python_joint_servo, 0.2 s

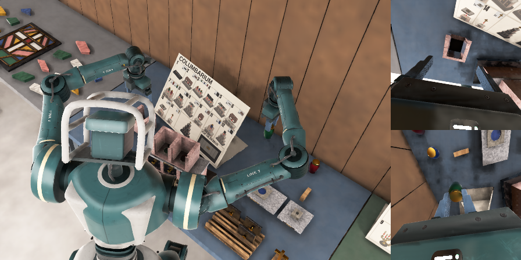R joints 125 62 -119 80 -75 95 -45, 483 -442 207, 1 -1 -100, -85 52 -1, 28. L joints 103 21 -91 75 -80 96 -157, 532 95 191, 1 0 -100, -51 -86 0, 104. Torso joints 343. Base. Camera -551 -299 1308, 65 9 -75, 19 -98 4
right.servo_j([2.185, 1.082, -2.082, 1.388, -1.318, 1.654, -0.778])
right.gripper.move(0.028)
left.servo_j([1.792, 0.373, -1.593, 1.306, -1.393, 1.679, -2.737])
left.gripper.move(0.104)
torso.move(0.343)
base.move(0.000, 0.000, 0.000)

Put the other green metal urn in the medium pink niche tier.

right.servo_j([2.239, 1.115, -2.080, 1.498, -1.305, 1.689, -0.840])
right.gripper.move(0.021)
left.servo_j([1.787, 0.375, -1.595, 1.310, -1.396, 1.673, -2.735])
torso.move(0.346)
